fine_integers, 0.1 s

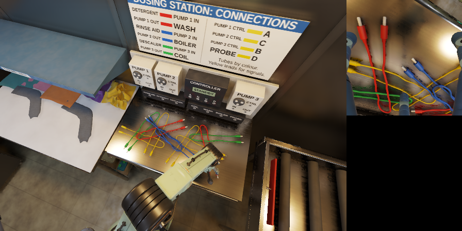R 422 -201 987, 0 0 -100, 0 100 0, 142, tips 0 -82 147, 71 41 147, -71 41 147. Base. Camera 199 -140 1909, 44 20 -88, 38 -93 -2
42168,-20149,98681,-1,-31404,-37,14210,0,-8181,14668,7074,4071,14674,-7073,4071,14675,0,0,0

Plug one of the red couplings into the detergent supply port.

42053,-19975,98768,0,-31418,1,14210,0,-8180,14669,7073,4070,14675,-7073,4070,14675,-46,80,0
